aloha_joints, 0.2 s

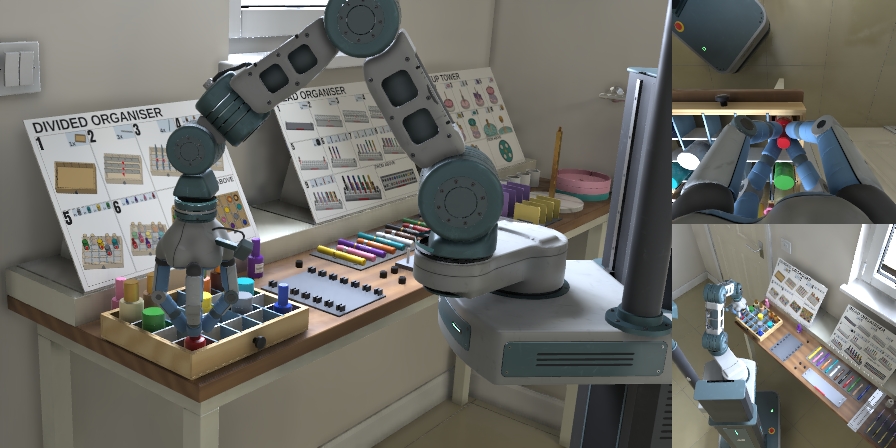R joints -37 50 25 112 0 43 -12, 549 18 75, 0 0 -100, 100 -1 0, 12, tips 0 -16 157, 16 0 157, 0 15 157, -15 0 157. Torso joints 589. Base. Camera 512 1222 589, -13 -95 -29, -99 12 5
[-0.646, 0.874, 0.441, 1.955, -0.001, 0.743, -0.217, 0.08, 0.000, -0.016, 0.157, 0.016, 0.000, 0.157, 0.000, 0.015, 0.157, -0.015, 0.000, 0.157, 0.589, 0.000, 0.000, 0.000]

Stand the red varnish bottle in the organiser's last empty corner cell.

[-0.646, 0.874, 0.444, 1.957, -0.001, 0.739, -0.218, 0.11, 0.000, -0.020, 0.157, 0.020, 0.000, 0.157, 0.000, 0.019, 0.157, -0.019, 0.000, 0.157, 0.589, 0.000, 0.000, 0.000]
